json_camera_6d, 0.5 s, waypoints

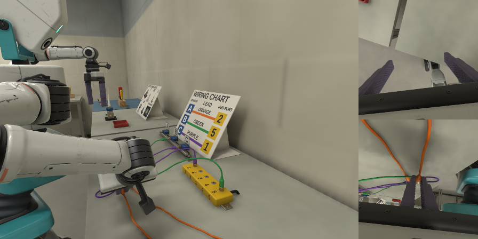R -169 203 575, -34 50 79, -88 13 -46, 12. L -447 -89 1063, 3 97 23, 77 13 -62, 128. Base. Camera 363, -2 -97 -23
{"right": {"position": [-0.169, 0.203, 0.575], "rotation": [0.336, 0.853, -0.399, -0.878, 0.130, -0.461], "gripper": 0.012}, "left": {"position": [-0.447, -0.089, 1.063], "rotation": [0.634, -0.193, 0.749, 0.773, 0.126, -0.622], "gripper": 0.128}, "base": [0.000, 0.000, 0.000]}

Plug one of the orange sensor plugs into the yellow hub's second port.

{"right": {"position": [-0.152, 0.119, 0.593], "rotation": [0.704, 0.680, -0.206, -0.461, 0.216, -0.861], "gripper": 0.000}, "left": {"position": [-0.447, -0.089, 1.064], "rotation": [0.634, -0.192, 0.749, 0.773, 0.126, -0.622], "gripper": 0.128}, "base": [0.000, 0.000, 0.000]}
